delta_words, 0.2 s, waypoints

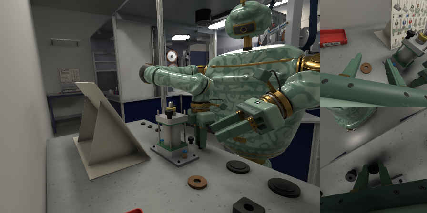R 137 251 593, 0 100 -1, 31 -1 -95, 23. L 135 139 393, -89 44 10, 12 0 99, 57. Base. Camera 1125, -1 18 98, 100 5 0

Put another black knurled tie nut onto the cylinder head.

R up 18 close 23 L right 0 B500500500
